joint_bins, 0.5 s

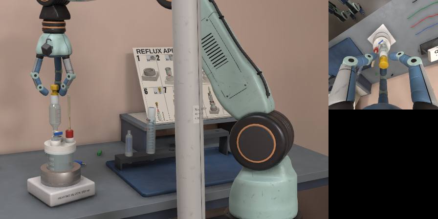R joints -38 23 70 -5 81 5, 437 325 1185, 2 0 -100, 83 55 2, 34, tips 0 -25 146, 21 13 146, -21 12 146. Torso joints 289. Base. Camera -776 640 1403, 86 -46 -21, -46 -89 3

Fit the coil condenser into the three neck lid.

127 128 112 128 144 124 61 128 128 128 128 128 128 128 128 128 128 128 128 128
